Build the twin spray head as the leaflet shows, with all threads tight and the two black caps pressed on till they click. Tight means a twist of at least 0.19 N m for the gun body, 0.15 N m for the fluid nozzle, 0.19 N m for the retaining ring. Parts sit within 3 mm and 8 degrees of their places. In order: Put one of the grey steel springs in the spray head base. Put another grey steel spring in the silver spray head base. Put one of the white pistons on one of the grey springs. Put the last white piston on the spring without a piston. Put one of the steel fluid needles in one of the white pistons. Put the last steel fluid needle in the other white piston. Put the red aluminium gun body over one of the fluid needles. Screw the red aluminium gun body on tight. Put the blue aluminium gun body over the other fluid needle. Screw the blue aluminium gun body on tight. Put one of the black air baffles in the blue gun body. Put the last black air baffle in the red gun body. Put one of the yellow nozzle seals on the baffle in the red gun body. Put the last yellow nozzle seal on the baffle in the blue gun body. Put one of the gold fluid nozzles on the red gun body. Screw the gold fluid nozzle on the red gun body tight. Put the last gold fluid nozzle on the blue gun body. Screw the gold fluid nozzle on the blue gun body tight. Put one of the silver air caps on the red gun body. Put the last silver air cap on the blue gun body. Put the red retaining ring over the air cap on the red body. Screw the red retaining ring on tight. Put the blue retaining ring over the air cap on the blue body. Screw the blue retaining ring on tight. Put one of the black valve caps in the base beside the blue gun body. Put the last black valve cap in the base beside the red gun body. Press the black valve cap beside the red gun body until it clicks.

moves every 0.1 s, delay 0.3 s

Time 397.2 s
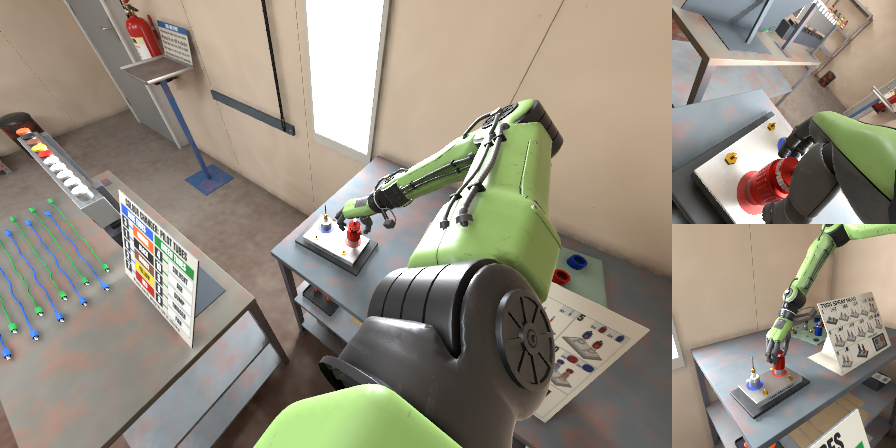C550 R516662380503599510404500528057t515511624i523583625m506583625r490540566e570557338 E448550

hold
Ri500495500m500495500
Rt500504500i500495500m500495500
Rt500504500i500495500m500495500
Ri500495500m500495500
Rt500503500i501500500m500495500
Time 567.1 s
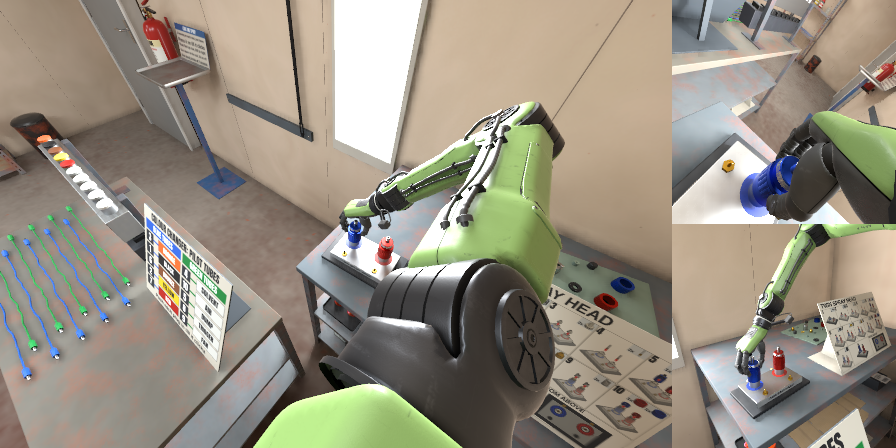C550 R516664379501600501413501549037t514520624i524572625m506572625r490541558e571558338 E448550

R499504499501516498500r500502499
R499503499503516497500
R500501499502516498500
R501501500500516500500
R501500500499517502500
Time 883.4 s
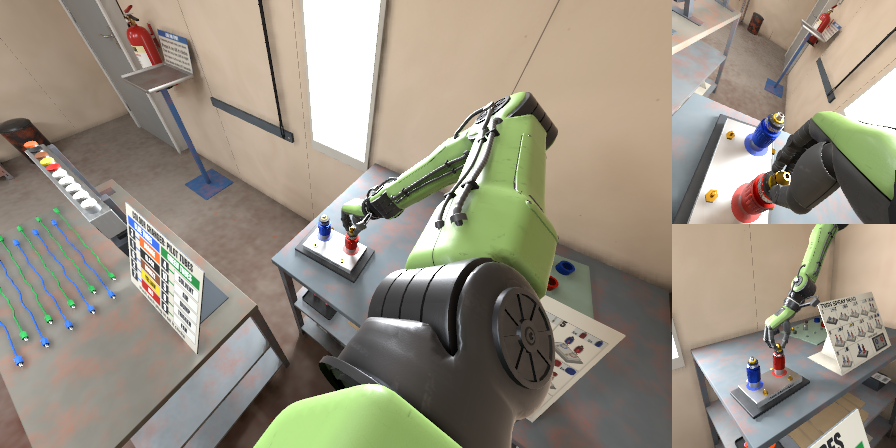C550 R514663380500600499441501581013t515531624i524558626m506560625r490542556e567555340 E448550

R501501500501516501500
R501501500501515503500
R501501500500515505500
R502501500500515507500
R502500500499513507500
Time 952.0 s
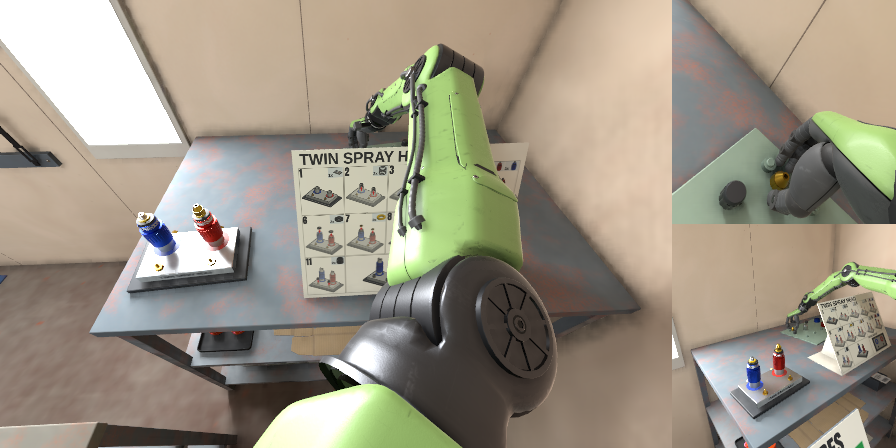C550 R519628434499600501460498591029t515525624i524569626m506569625r490540566e540544350 E448550

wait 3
Rt499504500i500499500m500495500
hold
Rt500505500m500495500
R499503500t500505500m500495500
Rt500505500m500495500
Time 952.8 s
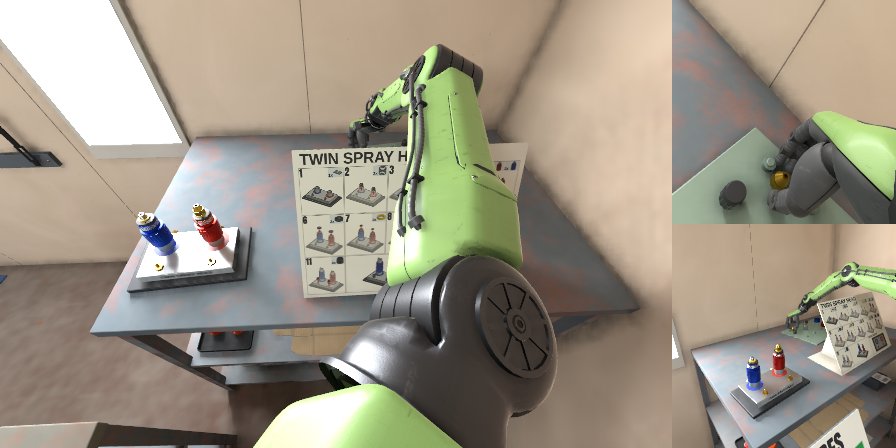C550 R519628435499600501460498592027t515525624i524569626m506567625r490540566e540544350 E448550

Rt500506500m500495500
Rt500506500m500494500
Rt500503499i500498499m500499499
Rt501508498i499496499m500498498r500500499
Rt501511497i499494499m500497498r500500497
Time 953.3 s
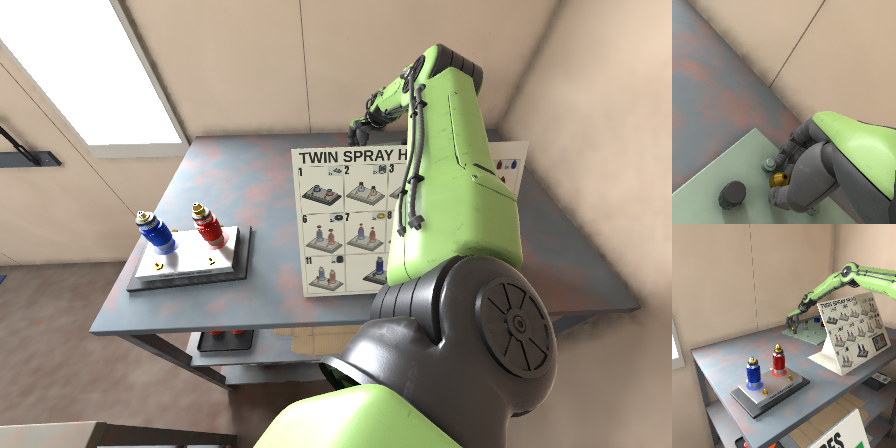C550 R519627435499600501460498591021t515528625i524569626m506560626r490540566e540544350 E448550

R500503499i499495499
R500502499m500495498r500500497
R500499499r500500497e501496500
R500495498t499506498m499494497e501492500
R499489498t498504499i500498500m499495498r500500497e501487500
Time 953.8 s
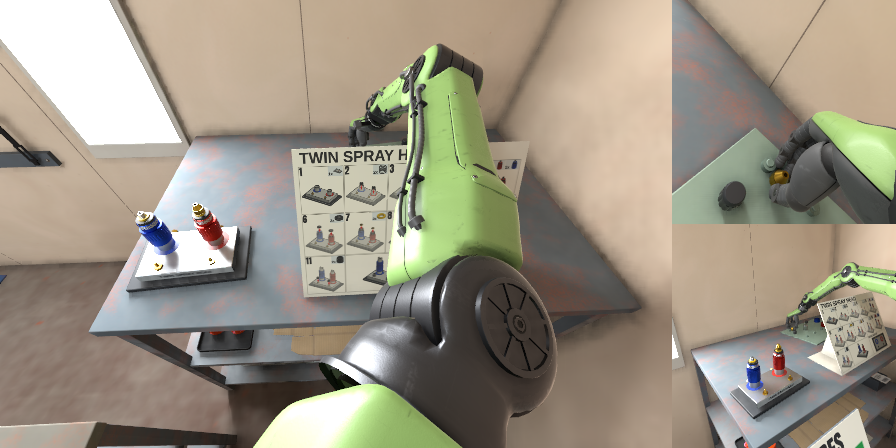C550 R519627435499600501460498591016t516532624i523566625m507560625r490540563e540543350 E448550

R499484499t498503499i501500500e501484500
R499480500t498502500i501501501m500496499r500501498e500481500
R500477500t499501499i500501500m500497499e501479500
R500474500t499502499r500501501e501476500
R500471499e502476499
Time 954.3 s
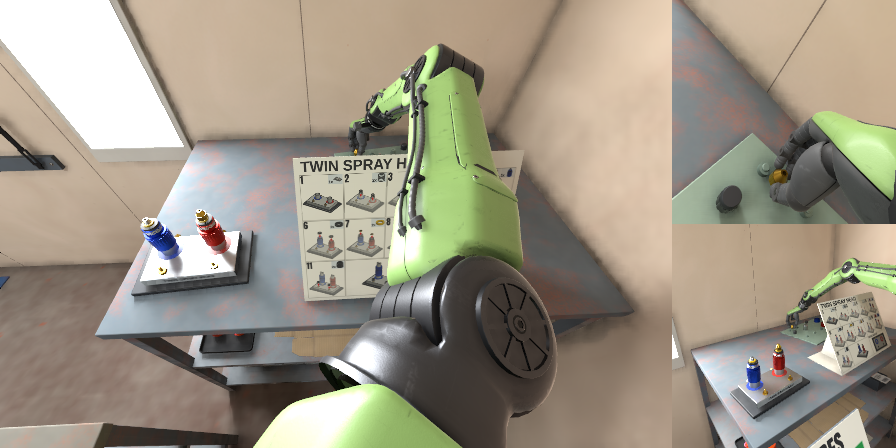C550 R519628434499600501459498591015t516532624i524565625m506559625r490540559e540544350 E448550

R500472499t499504500i500499500m500496499e501476500
R500474499e501477500
R500476499e500477500
R500475499e501477500
R500475498e501477500
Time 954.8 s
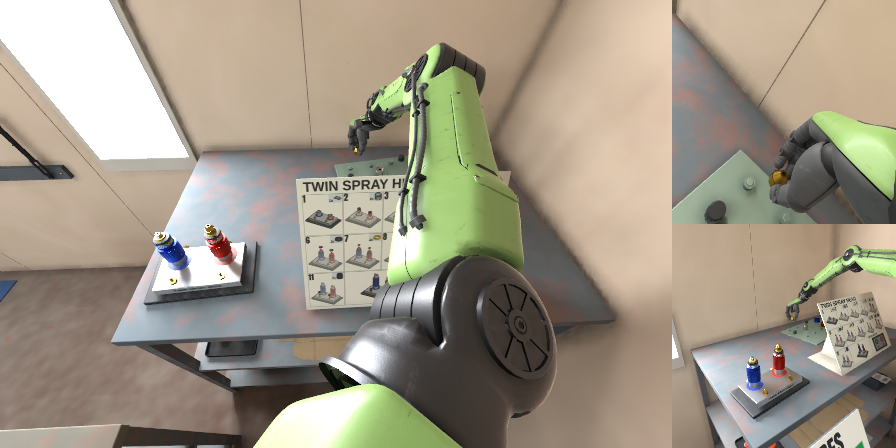C550 R519627435498600501459498591016t515531624i523565625m506559626r490542560e540544349 E448550

R500475498e500477500
R499476498e500477500
R499476499e500477500
R500475499e500477500
R500475499e500477500
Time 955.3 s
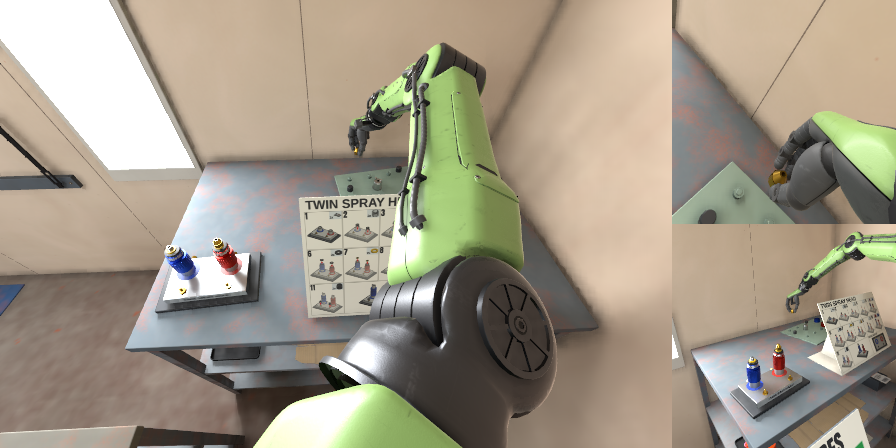C550 R519627434498600501459498591015t515531625i523564625m506559626r490542560e541544349 E448550

R500475498e501477500
R500475498e500477500
R500475499e500477500
R500475499e500477500
R499475499e500477500
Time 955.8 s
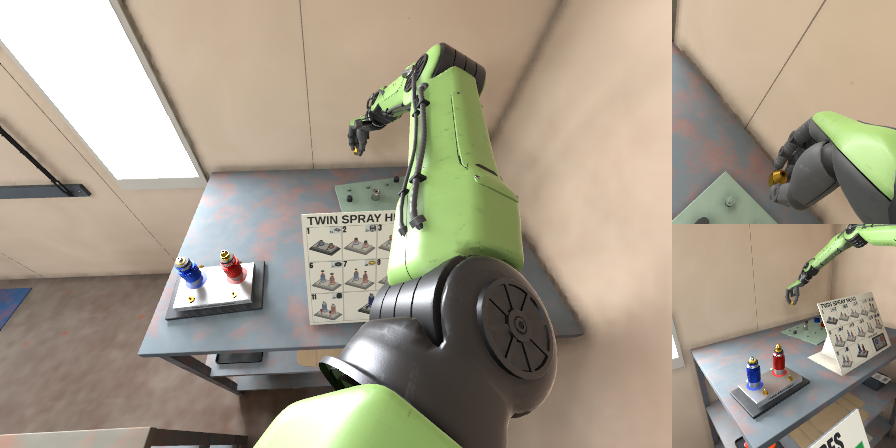C550 R519627434498600501459498591015t515531625i523564625m506559626r490542560e540544349 E448550

R500476498e500477500
R500475498e500477500
R500476498e500477500
R500475499e500477500
R500475499e500477500
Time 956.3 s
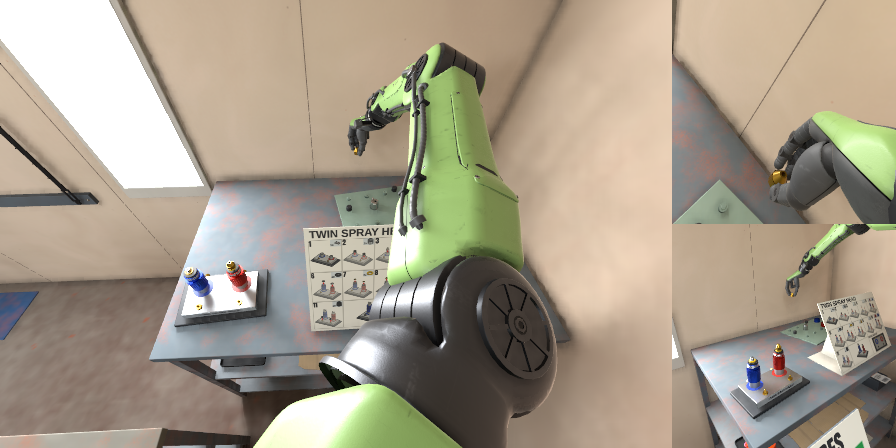C550 R519627434498600501459498591015t515531625i523564625m506559626r490542560e540544349 E448550

R499475499e500477500
R499475499e500477500
R500475498e500477500
R500476498e501477500
R500478499e500477500
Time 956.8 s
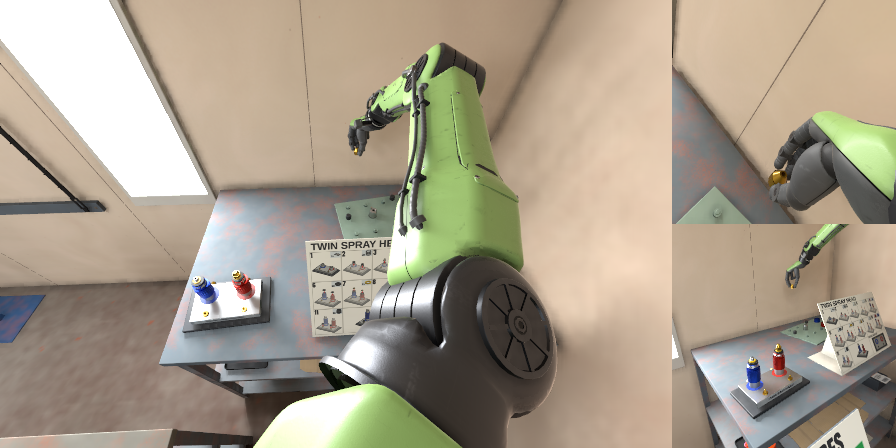C550 R519627434498600501459498591015t515531625i523564625m506559626r490542560e540543349 E448550

R500481499e499478500
R500486499e499484500
R500491499e500490500
R500495500e500495500
hold
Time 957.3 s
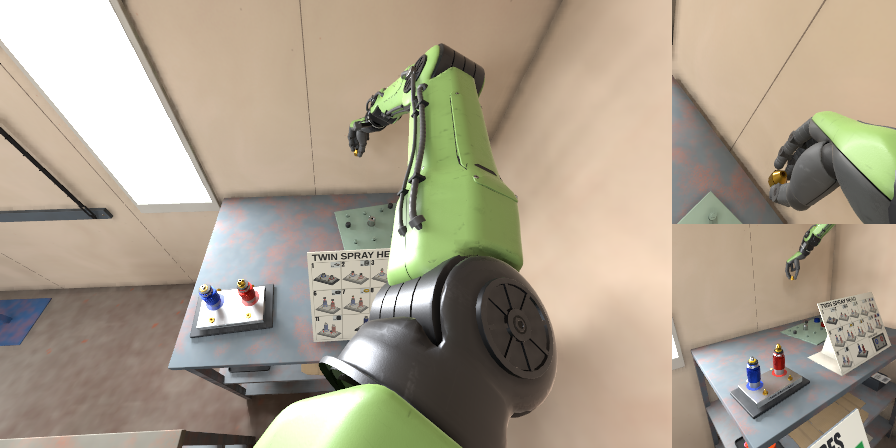C550 R519628434499600501459498591015t515531625i523564625m506559626r490542560e540544349 E448550

hold
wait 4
Rt498506498i500498500m500495498
hold
hold
hold
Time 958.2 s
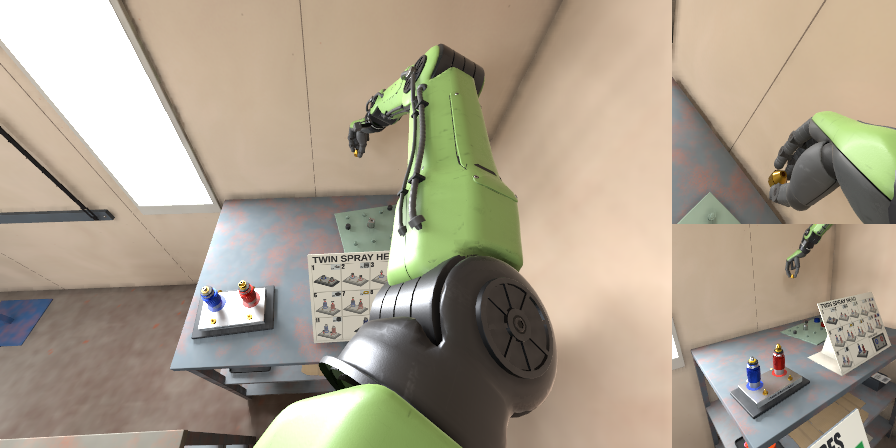C550 R519628434499600501459498591015t515531625i523564625m506559626r490542560e540543349 E448550

B496500500
B485500500
Rt500505499 B475500500
B473500500
B483500500
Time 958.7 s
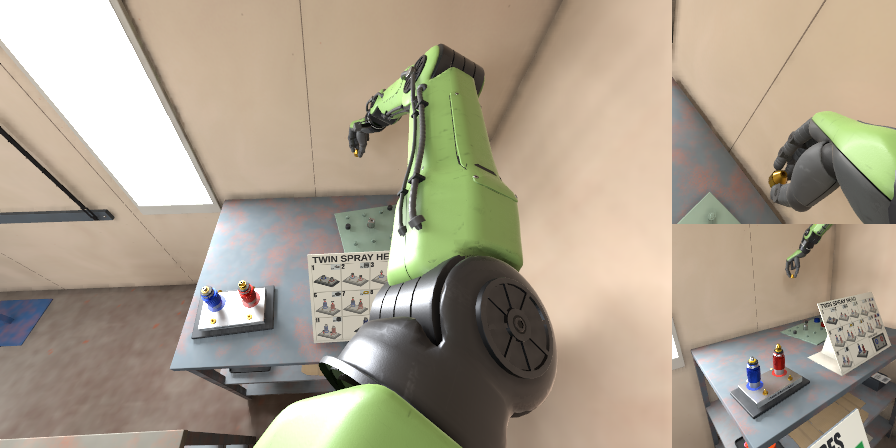C550 R519628434499600501459498591014t514532624i523563625m506559626r490542560e541543349 E448550

B494500504
B501500514
B501500528
R494501502 B501500541
B500500551
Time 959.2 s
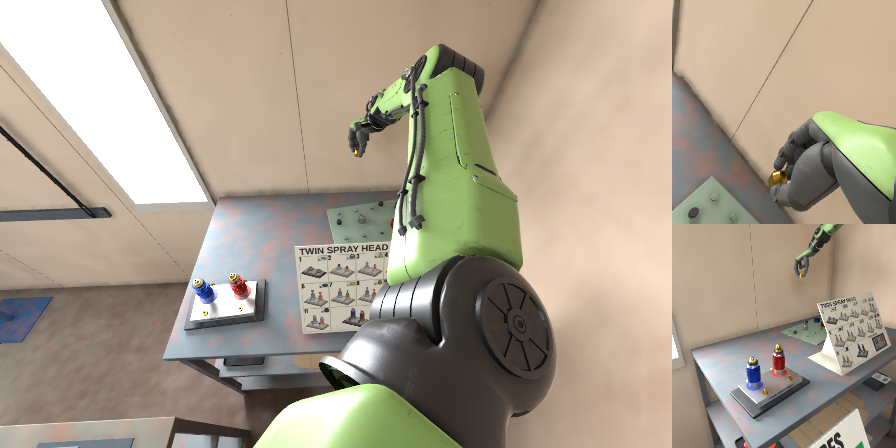C550 R518627435498600502460497591014t514531625i523563625m506559626r490542560e537544351 E448550

R501496496 B500500559
B500500568
R497501501 B500500574
R496502502 B500500579
B500500581
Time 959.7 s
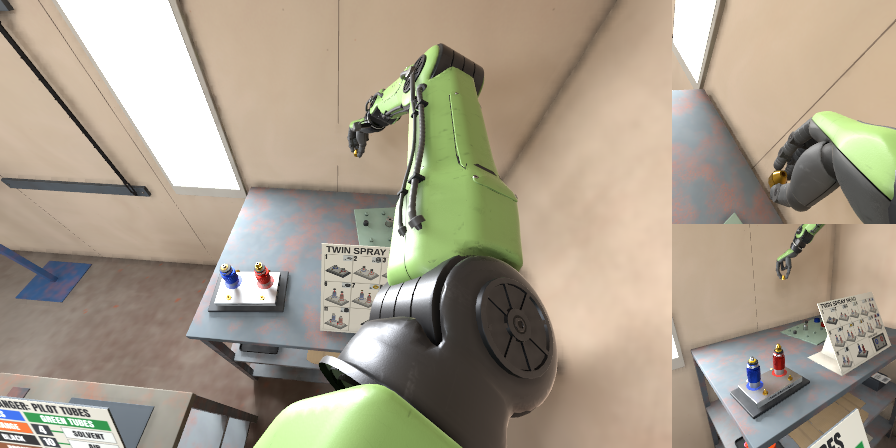C550 R518628434499600501459498591014t514531625i523563625m506559626r490542560e539543350 E448550

B500500581
B500500579
B500500575
B500500570
Rt501505499m500495498 B500500562
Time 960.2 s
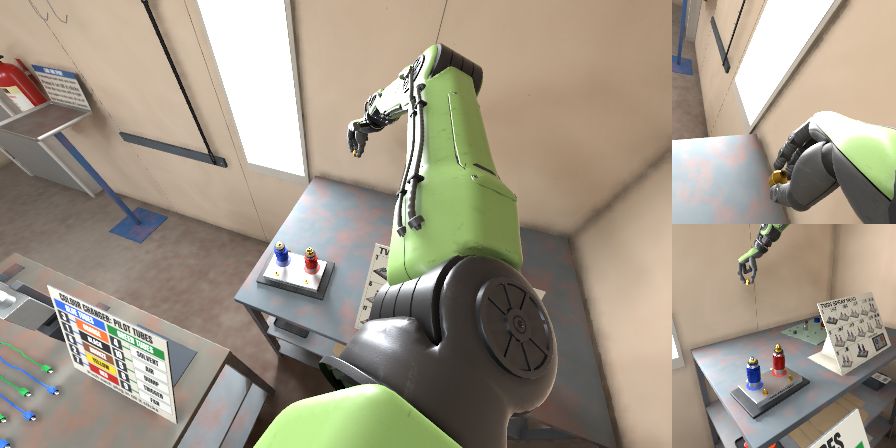C550 R518628434499600501459498591014t514531625i523563625m506559626r490542560e540543349 E448550

R501499500 B500500553
R502499499 B500500542
B500500530
R502499499 B500500517
R503500500 B503500506
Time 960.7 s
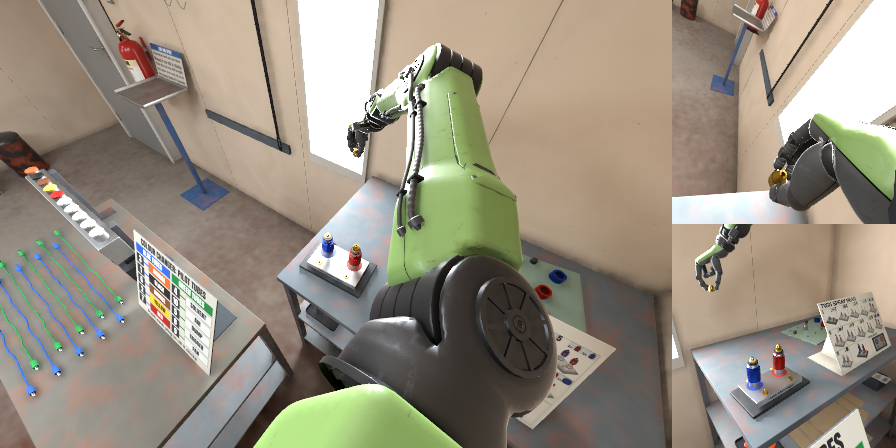C550 R518628434499600501459498591014t515531625i523563625m506558626r490542560e540543349 E448550

R503500500 B513500500
B528500499
B537500500
B535500500
B522500500
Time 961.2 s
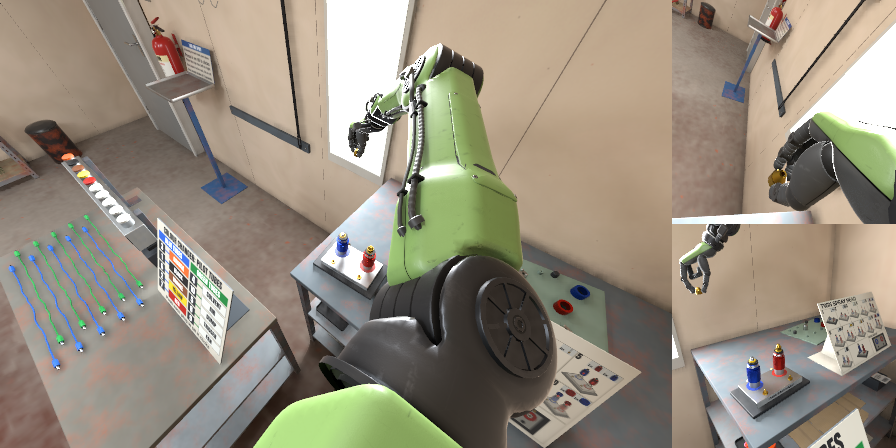C550 R518628434499600502460498591014t516531625i523563625m506558626r490542560e539544350 E448550

hold
hold
hold
hold
hold
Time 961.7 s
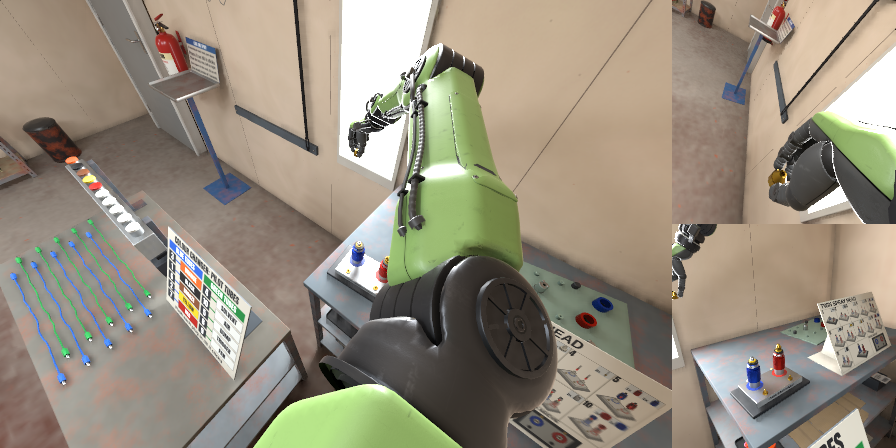C551 R520629433500600501459499591014t516531625i523563625m506558626r490542560e543543347 E448550

hold
Rt498505499
hold
hold
hold
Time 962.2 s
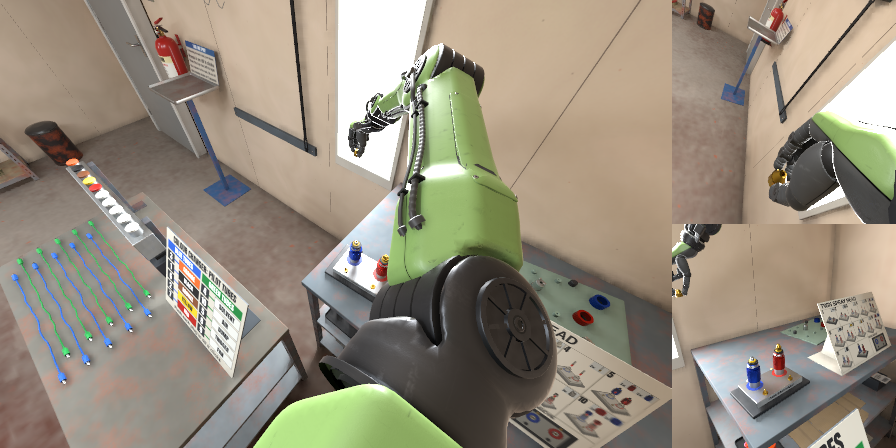C550 R519628434499600501459498591014t516531625i523563625m506558626r490542560e541543349 E448550

R500504498500499499500
R502508495499498499500
R507512490499497499500
R510515485499496499500
R512518481499494498500
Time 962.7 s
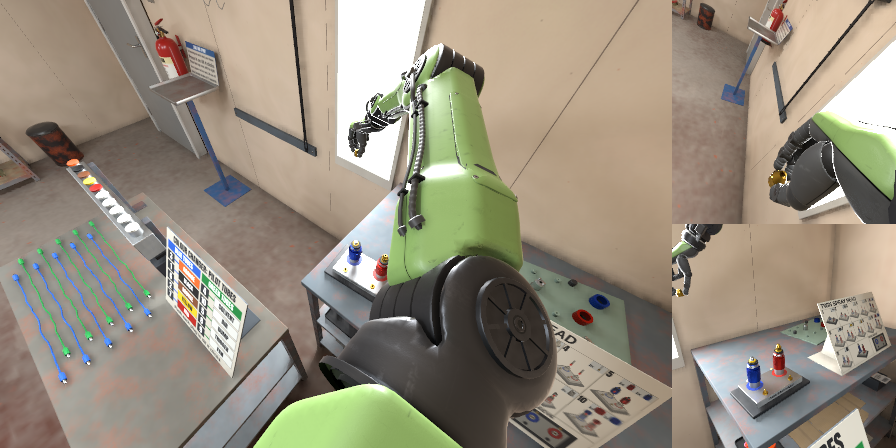C550 R519629434499600501459498591014t515531625i523563625m506558626r490542560e540544349 E448550

R511521479499493498500
R508523477499493498500
R506523477499493498500
R506522475499493499500
R505521474499493499500
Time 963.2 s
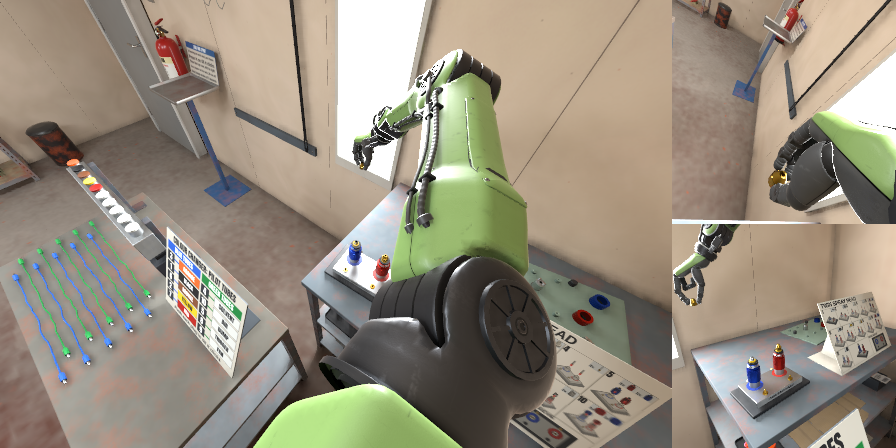C550 R524637426502600500452501587014t515531625i523563625m506558626r490542560e547545348 E448550

R504520474499492499500
R502519474499492499500
R500518473500492500500
R497517473500492500500
R496516472500492500500
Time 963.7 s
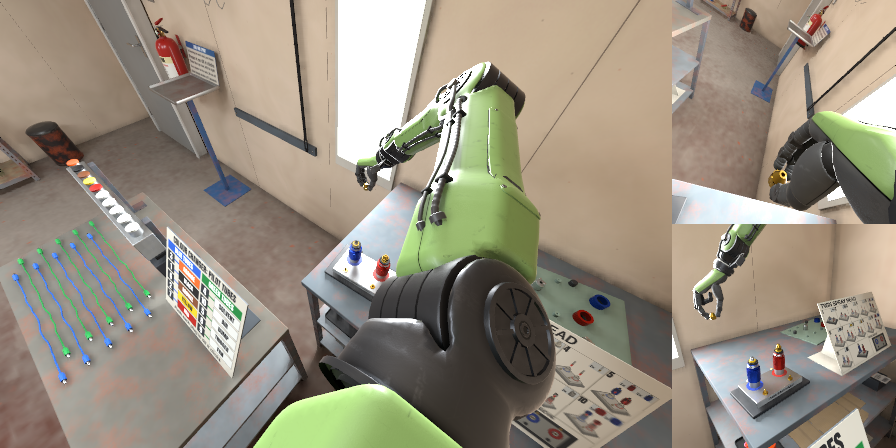C550 R527648415505600499442504581014t515531625i523563625m506558626r490542560e555548345 E448550

R495516471500492500500t500506499
R494515471500491501500
R492513471500491501500
R491512472501491501500
R489511472502492501500
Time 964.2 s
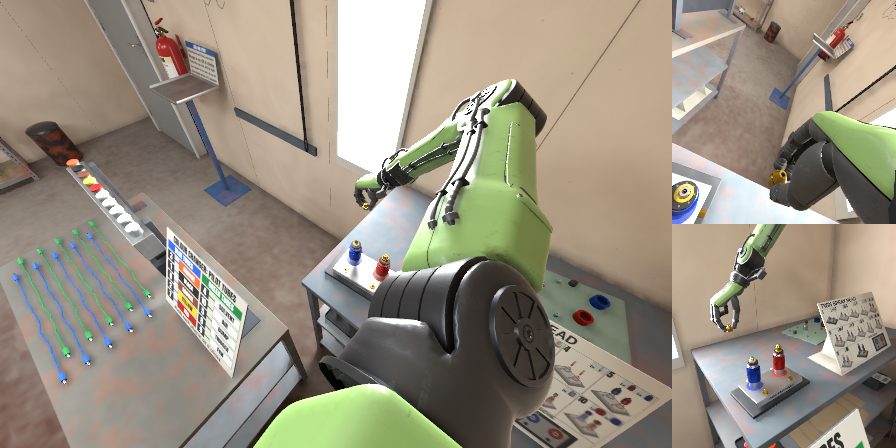C550 R526658399506600500430504571014t515531625i523563625m506558626r490542560e564553342 E448550

R488509474502492502500
R489507476501493502500
R492505482500495501500
R494503488501496501500
R496501494
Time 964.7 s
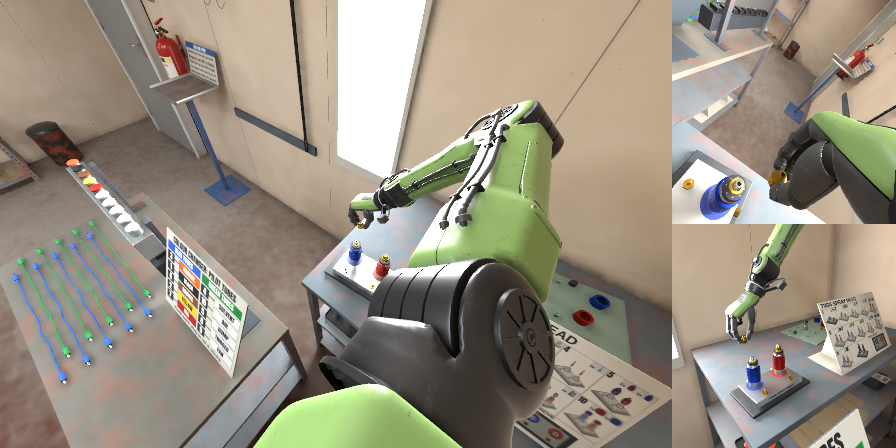C550 R521664386504600502420502561014t515531625i523563625m506558626r490542560e571558337 E448550

R498500497
hold
hold
R500502500
R500508500e499508501
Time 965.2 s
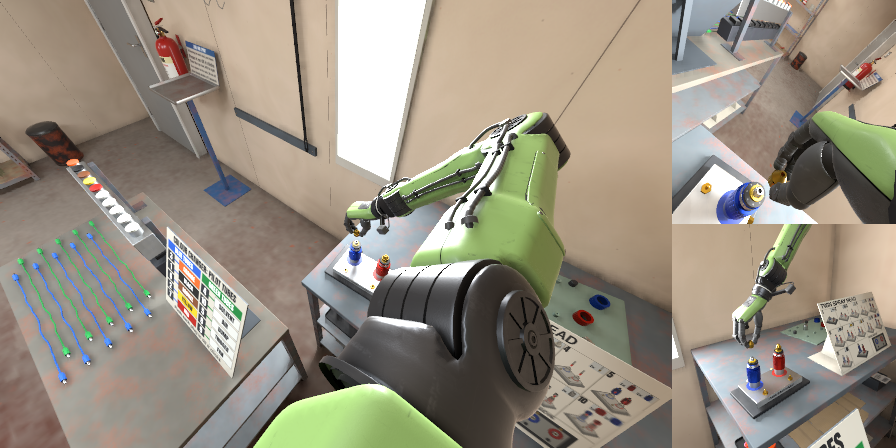C550 R518666379502600504416499554014t515531625i523563625m506558626r490542560e573561335 E448550

R500515500e499515501
R500518500e499518501
R500514500e499514501
Re499506501
hold
R500499499
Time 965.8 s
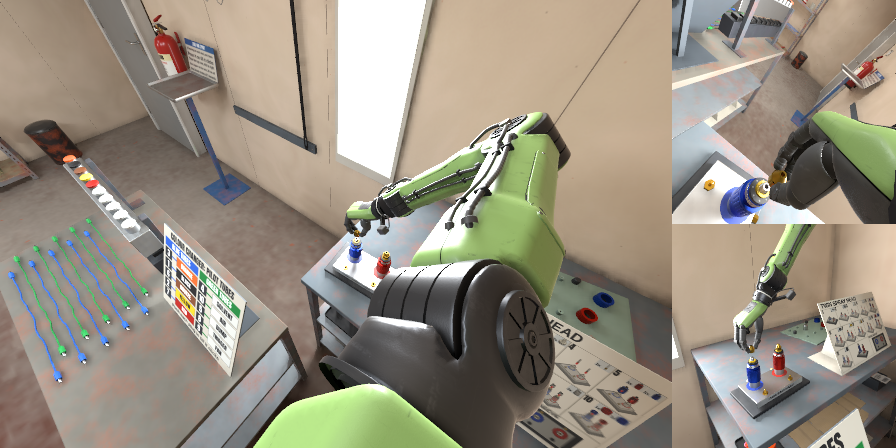C550 R518666379502600504416499555014t515531625i523563625m506558626r490542560e574561335 E448550

hold
hold
R500500501498500501500
R500499501496500503500
R501498501495500504500
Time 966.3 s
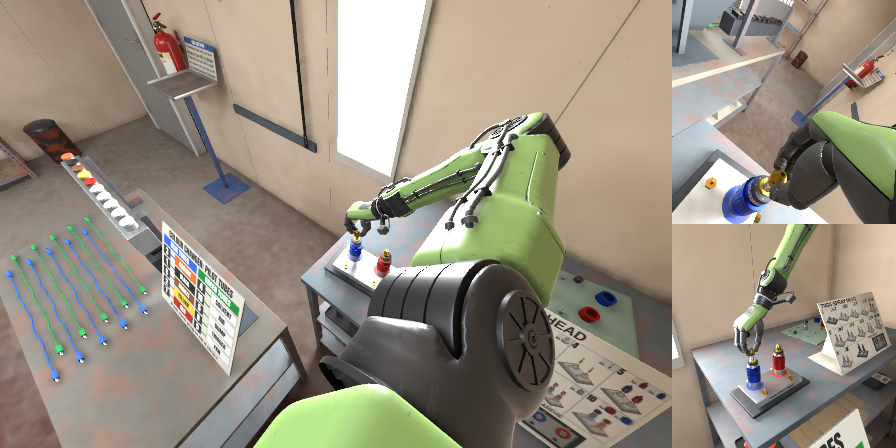C550 R518666379502600504416499555014t515531625i523563625m506558626r490542560e574561335 E448550

R501497501495500504500
R501496501495500504500
R501496501496500504500
R500497500497500503500
hold
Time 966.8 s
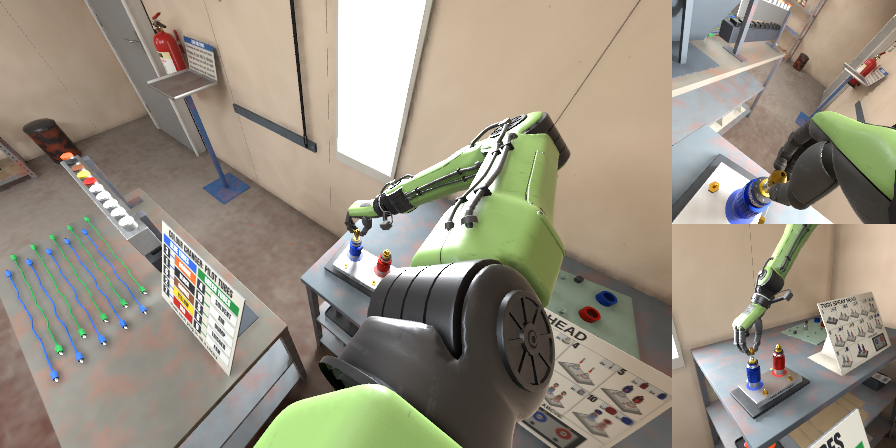C550 R518665379497600498416499554014t515531625i523563625m506558626r490542560e573561335 E448550

hold
hold
R500502500
R500506500e500506500
R500510500e500510500
R500509500e500508500
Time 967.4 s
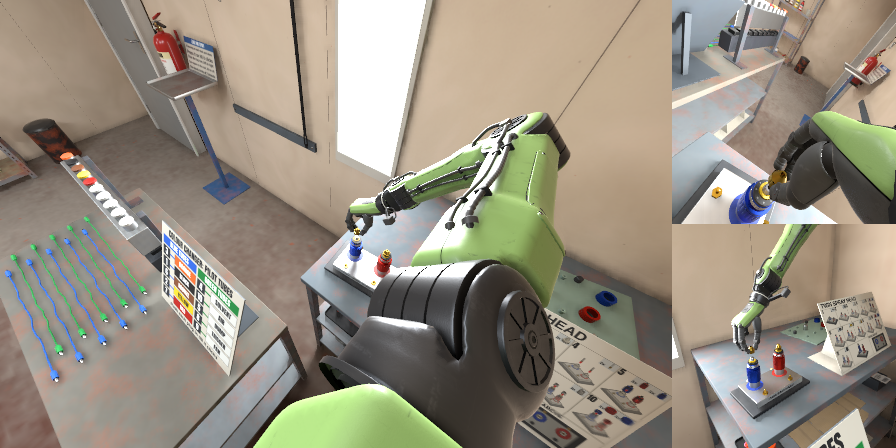C550 R518664379493600493416498555014t515531625i523563625m506558626r490542560e574561335 E448550

hold
hold
hold
hold
R500500499
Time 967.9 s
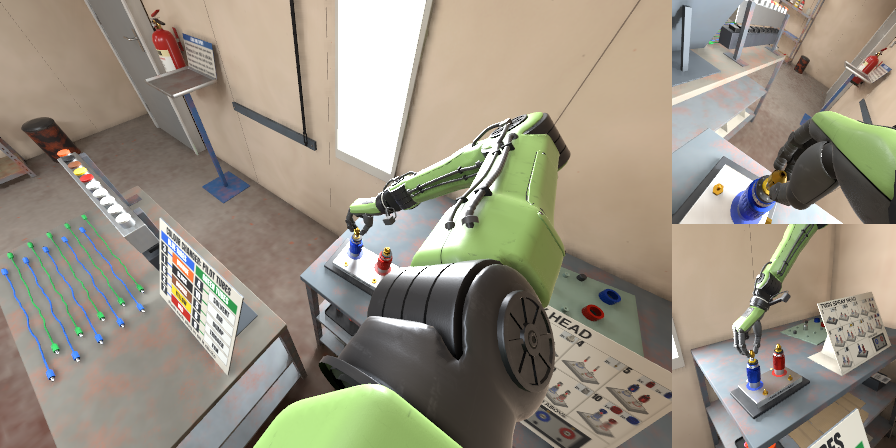C550 R518664379493600493416498555014t515531625i523563625m506558626r490542560e573561335 E448550

R500500499500499500500
hold
hold
hold
R500502500
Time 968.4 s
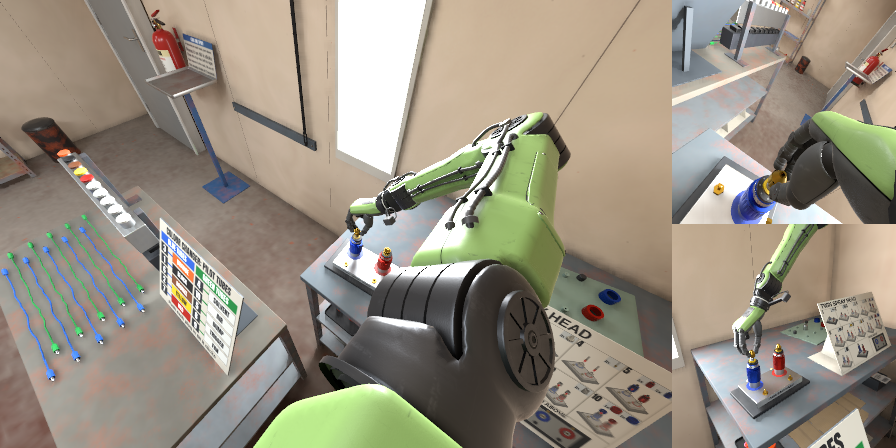C550 R518664379493600493416498554014t515531625i523563625m506558626r490542560e574561335 E448550

R500504500
R500504500
hold
hold
hold
R500501500
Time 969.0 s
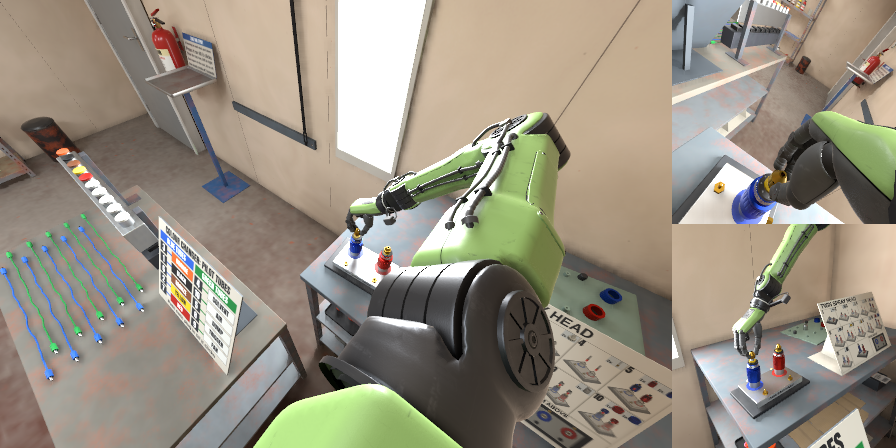C550 R519664379493600493416498554014t515531625i523563625m506558626r490542560e574561335 E448550

R500504500
R500505500
hold
Rt500506498
Rt500507498m500495498r500500499
Rt500509497i500498499m499494497r500501498
hold
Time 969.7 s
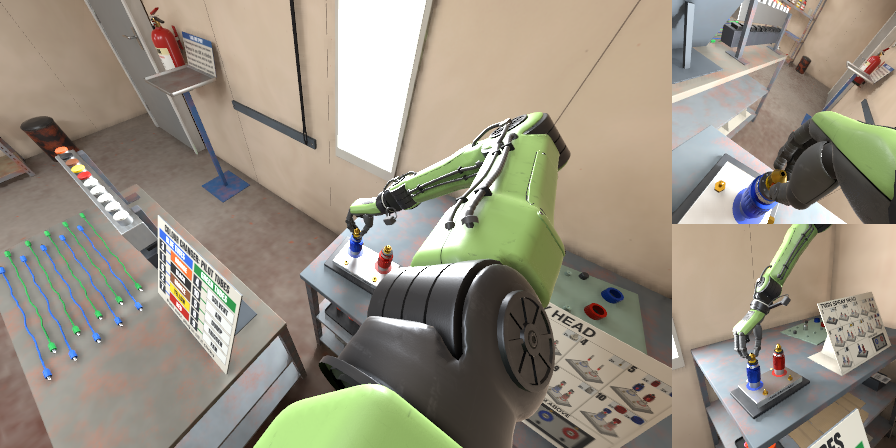C550 R519664379493600493416498554014t515532625i524563625m506558626r490542560e574561335 E448550

Rr500501498
R500501500t499508498
hold
R499501500
Rt499509497i499498500r500500499
hold
Rt499510497
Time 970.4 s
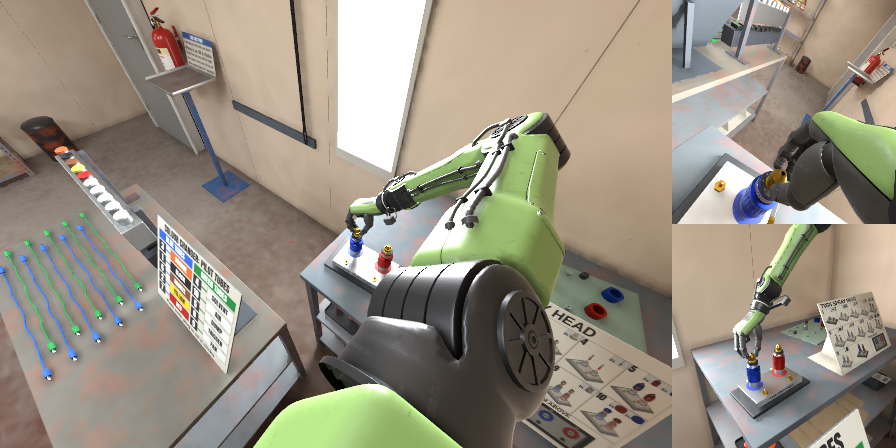C550 R519664379493600493416498554013t515532625i524563625m506558625r490543557e574561336 E448550

Rt500511497i500497499m500494498
Rt500509497m500495498
Rt500504499i500499500m500498499
Rt500499500i500501500m500501500
Rt500498500i500503500m500502500
Rt500497500i500504500m500503500
Rt500496500i500505500m500504500
Rt500494500i500506500m500510500r500498504
Ri500503500r500499505
Rr500499505
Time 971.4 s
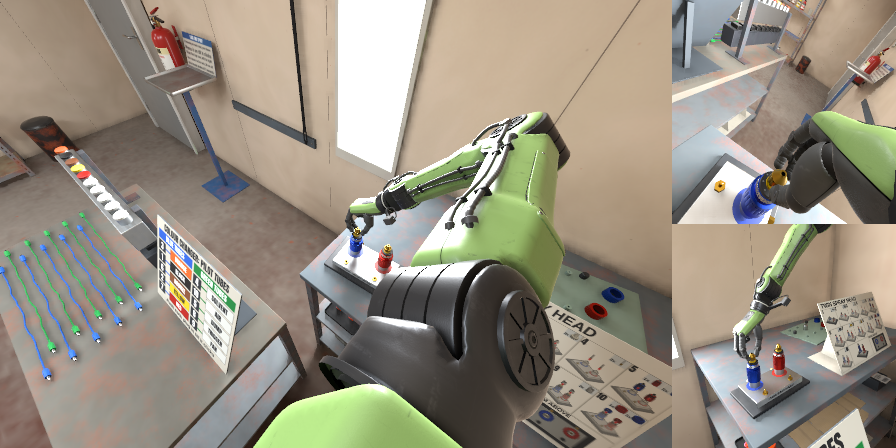C550 R518664379493600493416498554018t515529624i524565625m506560625r490543556e573561335 E448550

Ri500500501r500499506
Rm501501500
hold
Rr500500501
Rr500500501
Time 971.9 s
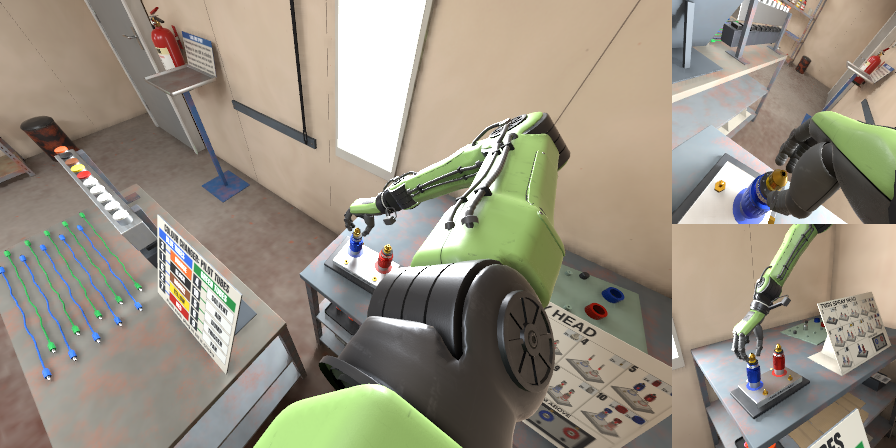C550 R518664379493600493416498554031t515524624i524570625m506569625r490541561e573561335 E448550

hold
hold
R500498500
R500496500
R500495499
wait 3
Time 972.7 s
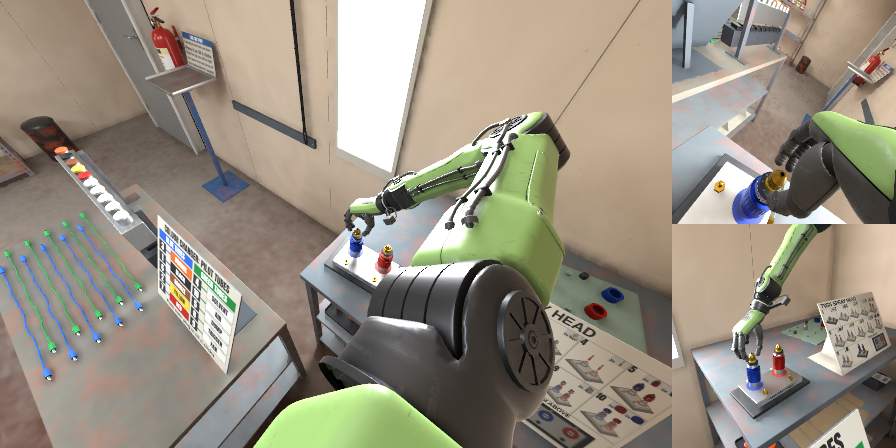C550 R518664379493600493416498554031t515523624i524570626m507570625r490540566e573561335 E448550

R499502499504498497500
R497503498508495495500
R496503497510493494500
R497502497509493494500
R499501498508491495500
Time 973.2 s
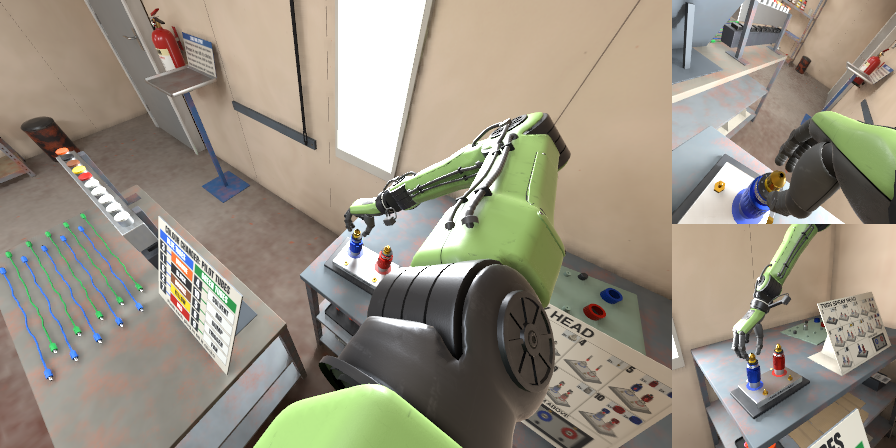C550 R518664379494600495415498553031t515523624i524570626m507570625r490540566e573561335 E448550

R500501499507488497500
R500500500
R500500500501497500500
hold
hold
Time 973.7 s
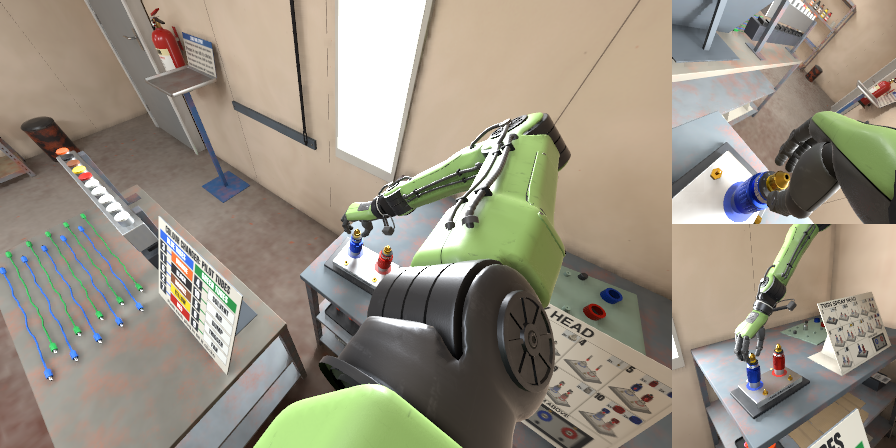C550 R518665379503600509409499541031t515523624i524570626m507570625r490540566e574561335 E448550

Rt500504500i500494499m500497500
Rt500505500i500493500m500496501
Rt500505500i500494500m500496501
Rt500505500i500495500m500495500
Rt500504500i500494500m500494500
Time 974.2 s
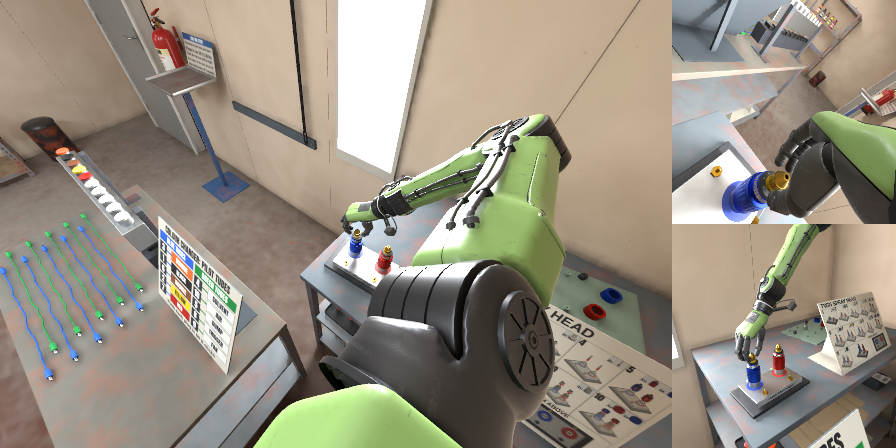C550 R518665379502599511407498536027t515525624i524567625m507568625r490540566e574561335 E448550

Rt500499500i500494500m500494500
Ri500494500m500494500
Ri500499499m500494499
Rt500504499i499497499m500498499
Rt500510498i499495498m499498498r500500498
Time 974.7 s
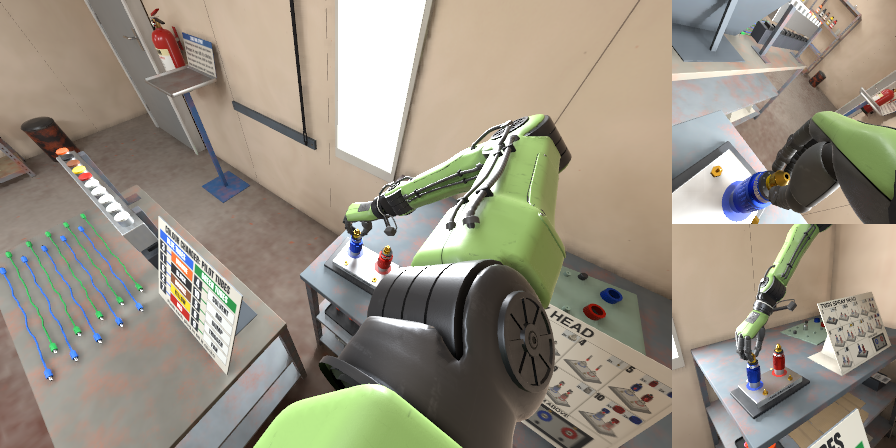C550 R518665379502599511407498536016t515528625i524559626m507560626r490540566e574561335 E448550

Rt501511497i499494498m499497498r500500497
Rt500508498r500500497
R500500500500501500500r500500497
R500500500497506500500r500500497
R500500500495512501500r500500497
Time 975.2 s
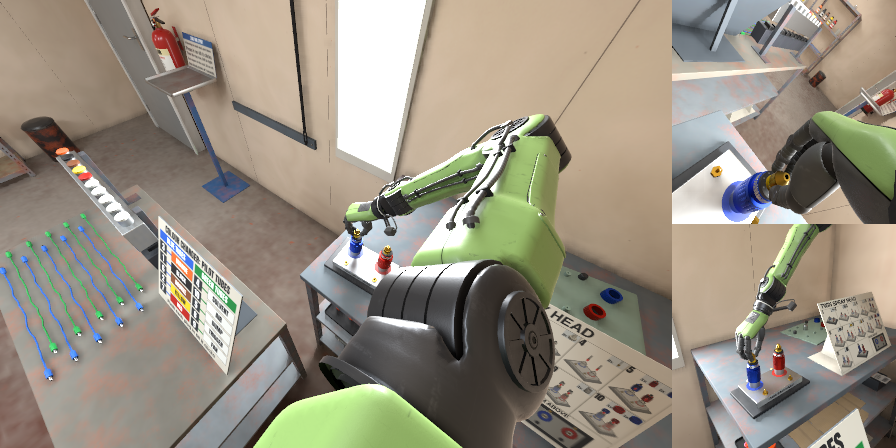C550 R518665379502599511407498536013t515530624i524558626m506559625r490540564e574561335 E448550

R500500501494515502500
R500500501495515502500r500501497
R500500500495515502500
R500500500496515501500
R500501500498515500500t503507499r500501499
